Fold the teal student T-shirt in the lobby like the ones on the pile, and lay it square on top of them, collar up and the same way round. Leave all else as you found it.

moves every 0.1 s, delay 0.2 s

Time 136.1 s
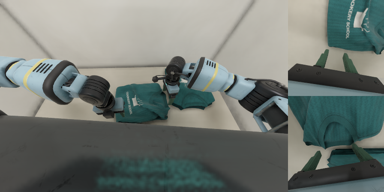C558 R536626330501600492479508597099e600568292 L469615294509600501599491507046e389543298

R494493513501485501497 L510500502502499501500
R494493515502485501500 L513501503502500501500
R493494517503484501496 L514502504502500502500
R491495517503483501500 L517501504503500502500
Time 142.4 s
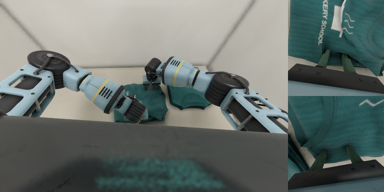C558 R513640354499599510400500493064e571568300 L491639301498597526600500507039e425556311

L501484500e500487502
L501483500
L502483500500500500503
L504484500501500500508
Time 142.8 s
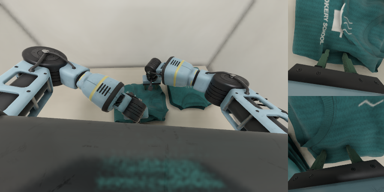C558 R513640354499599510400500493064e571568300 L492633302498597526600500507042e425552312

L510484501
L516485502502500500505
L522487503503500501500
L526489502502500501503e528493502
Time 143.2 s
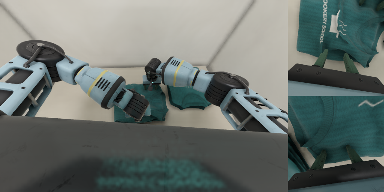C558 R513640354499599510400500493064e571568300 L496626302498596528600500507055e429549313

L526494502502500500500e527495501
L524497502502500500500
L522500502502500500500
L520500502502500500504
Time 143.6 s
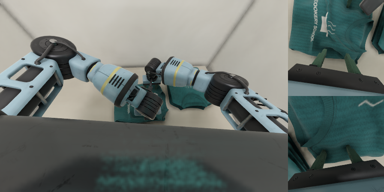C558 R513641354499599510400500493064e571569301 L507623303497595531600500507058e440547313

L519501502
L518501502501500500500
L515501501
L513501501501500499500
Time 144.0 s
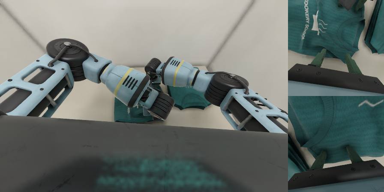C558 R513641354499599510400500493064e571569301 L515623304497594533600501508062e448549313

L507501501
L502501500501500500504
hold
hold
